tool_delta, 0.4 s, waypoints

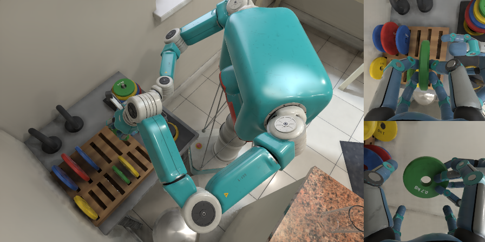R -180 696 366, -60 -11 -79, -22 -93 29, 108, tips 0 -61 123, 61 0 123, 0 61 123, -61 0 123. L -194 661 328, -51 85 15, -6 -21 97, 18, tips 0 15 122, 16 0 122, 0 -16 122, -16 0 123. Base. Camera 1670, 2 88 47, 100 -2 0

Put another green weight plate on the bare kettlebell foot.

R501500535499501500501t500500500i500500500m500501500r500500500 L500500498500500500485t499478486i472502481m496529481r534501472 B500500500
